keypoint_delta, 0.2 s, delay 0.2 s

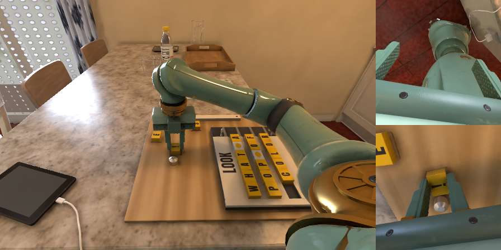R -37 370 409, -1 100 0, 100 1 7, 26. L -295 90 -60, 0 100 0, 71 0 71, 110. Base. Head -45 36. Camera 405, 0 59 81, 100 0 0

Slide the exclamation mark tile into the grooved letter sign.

R508492501526501503473501499 L500500500 B500500500
